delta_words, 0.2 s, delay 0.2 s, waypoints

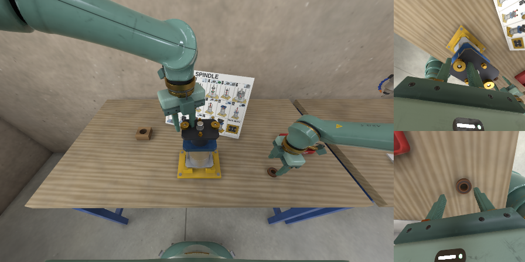R 324 494 259, 0 100 0, 2 0 -100, 66. L -38 292 287, 0 100 0, 91 0 42, 37. Base. Head 0 48. Camera 546, 0 74 67, 100 0 0

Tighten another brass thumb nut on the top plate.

R right 0 cw 1 L right 0 ccw 23 close 37 B500500500
